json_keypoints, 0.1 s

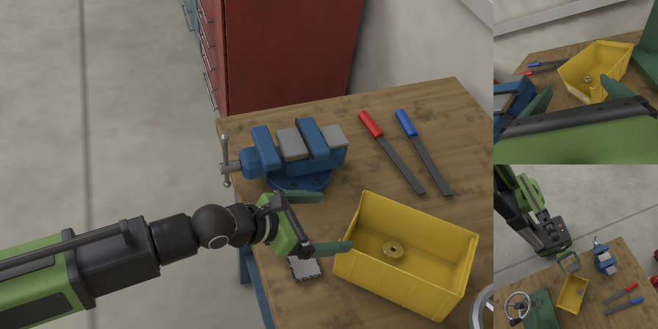R 151 -832 1027, 11 -90 -42, -99 -11 0, 110. Camera -307 -556 1776, 64 -16 -75, -25 -97 -1
{"arm": {"points": [137.9, -724.2, 1077.5, 215.1, -824.7, 1026.9, 86.1, -839.6, 1026.3]}}

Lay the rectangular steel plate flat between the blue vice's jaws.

{"arm": {"points": [155.0, -679.6, 1064.3, 221.9, -781.3, 1002.6, 92.0, -783.7, 1002.4]}}
